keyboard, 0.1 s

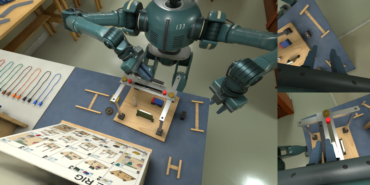R 9 515 388, 59 75 -29, -43 0 -90, 11. L 270 543 252, 0 100 0, 42 0 -91, 33. Base. Camera 805, -5 86 51, 100 6 0

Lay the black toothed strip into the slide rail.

R> f5 x11
